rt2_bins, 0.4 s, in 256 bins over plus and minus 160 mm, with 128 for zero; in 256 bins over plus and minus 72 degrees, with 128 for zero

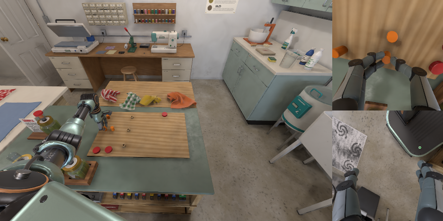R 51 -299 640, -18 -4 -98, 61 78 -15, 126, tips 0 -75 146, 12 74 147, -12 74 147. L 492 617 908, 0 0 -100, -83 -55 0, 11, tips 0 14 145, 12 -14 146, -12 -15 146. Base. Camera 128 32 1588, 67 26 -69, 37 -93 0

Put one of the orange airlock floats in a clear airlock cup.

0 128 128 128 128 128 128 0 128 128 128 128 128 128 128 128 128 122 134 156 128 127 129 255 128 128 128 128 128 128 128 128 128 128 128 128
